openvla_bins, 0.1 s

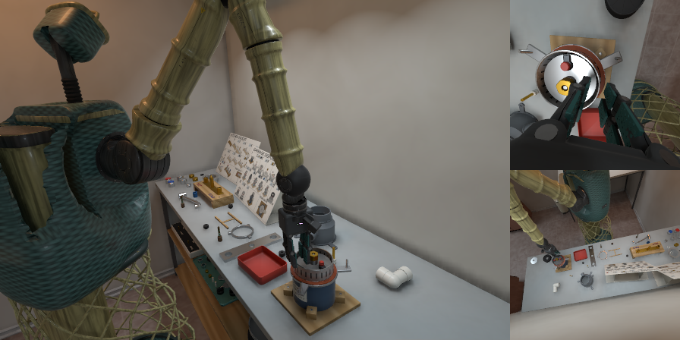R 120 240 820, 10 94 34, -95 19 -25, 26. Base. Camera 667, -7 -95 -32

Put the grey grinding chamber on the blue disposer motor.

131 115 133 128 126 129 150 128 128 128
